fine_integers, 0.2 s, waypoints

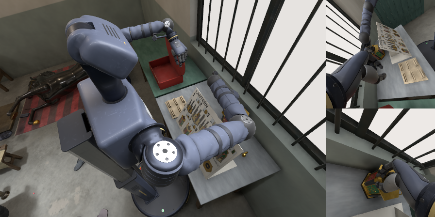R 605 -24 954, -1 -5 -100, 82 -58 2, 13, tips 14 31 124, 23 58 125, 7 61 126, -10 41 57, -21 40 52. L 470 297 1128, 0 -7 -100, -1 100 -7, 7, tips 16 -31 125, 16 -62 126, 7 -44 74, -10 -40 66, -21 -39 60. Base. Camera 52 -373 1733, 21 57 -79, 85 -51 -14
60542,-2375,95364,27506,14239,-485,1336,1367,3129,12428,2335,5833,12518,673,6096,12553,-955,4095,5718,-2121,4010,5208,47017,29665,112810,-84,31358,-1059,679,1555,-3104,12463,1586,-6191,12577,667,-4374,7443,-971,-4001,6600,-2147,-3925,5950,0,0,0

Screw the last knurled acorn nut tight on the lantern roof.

60572,-2481,95415,28363,12178,-466,40,1652,4736,11933,2254,5203,12304,625,5372,12229,-1009,4159,5642,-2079,4001,5204,47068,29621,112766,-85,31368,-1061,638,1569,-3008,12470,1653,-6274,12582,664,-4378,7367,-976,-3998,6563,-2090,-3939,5892,-6,0,-3
